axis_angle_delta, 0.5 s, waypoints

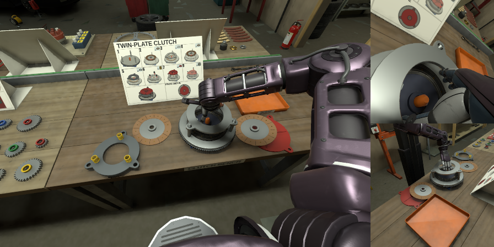R 492 -203 955, -18 1 -98, 84 -53 -16, 81, tips 34 8 105, 22 113 90, 3 115 98, -13 107 96, -32 103 71. Base. Head -13 52. Camera 126 -20 1432, 60 -14 -79, -23 -97 0

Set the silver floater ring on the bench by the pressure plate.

position: 0.1 0.0 0.9; rotation: -0.60 0.76 0.26 2.2; thumb: 0.4 -3.1 -1.1; index: 0.1 0.3 -0.4; middle: 0.0 1.4 -1.3; ring: -0.6 1.3 -1.2; little: -0.1 0.0 0.0
base: 0.0 0.0 0.0
